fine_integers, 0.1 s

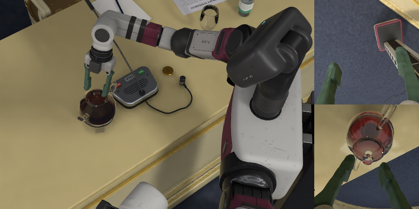R 494 -271 202, 9 33 -94, -97 26 0, 44. L 271 287 474, 0 0 -100, 0 -100 0, 100. Camera 242 641 1553, 3 -55 -84, -99 -14 5
49364,-27109,20226,-17341,22587,3038,4419,27123,28722,47425,31411,8,2,10000

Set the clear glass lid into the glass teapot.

49342,-27018,23414,-17346,22588,3071,4419,27080,28733,47436,31410,9,8,10000
